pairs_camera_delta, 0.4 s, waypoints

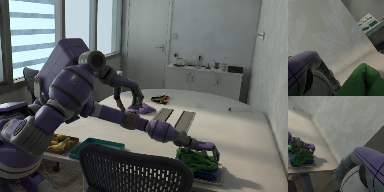R -56 39 1049, 13 93 35, 88 -27 40, 27, tips 15 26 124, 21 68 125, 4 67 125, -13 69 122. L 379 348 1535, 52 85 11, -83 47 29, 0, tips 16 -36 125, 20 -51 126, 8 -49 126, -13 -47 122. Base. Camera 782, 6 -96 -26

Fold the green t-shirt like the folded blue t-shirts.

R: position x=+0 y=+0 z=+0 grip=-1 thumb thumb_x=+0 thumb_y=+0 thumb_z=+0 index index_x=+0 index_y=+0 index_z=+0 middle middle_x=+0 middle_y=+0 middle_z=+0 | L: position x=-11 y=-26 z=-2 rotation rx=+0.5 ry=-0.2 rz=+2.7 thumb thumb_x=+3 thumb_y=-32 thumb_z=-14 index index_x=-1 index_y=+18 index_z=-8 middle middle_x=-3 middle_y=+10 middle_z=-5 ring ring_x=+0 ring_y=+0 ring_z=+0
